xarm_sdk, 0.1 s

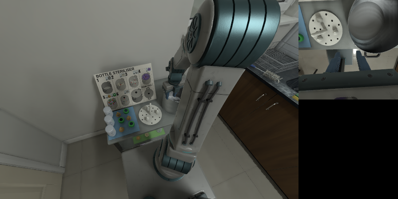R 379 -139 235, -1 0 -100, 7 -100 0, 40. Base. Head -18 52. Camera -5 127 781, 58 -19 -79, -31 -95 0
arm.set_servo_cartesian([378.9, -138.8, 235.2, 179.8, 0.3, 4.1])
arm.set_gripper_position(309)
base.move(0.0, 0.0, 0.0)
head.move(-18.1, 52.4)

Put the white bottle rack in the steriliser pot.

arm.set_servo_cartesian([396.3, -91.9, 217.1, 180.1, -0.3, 4.6])
head.move(-18.2, 52.4)
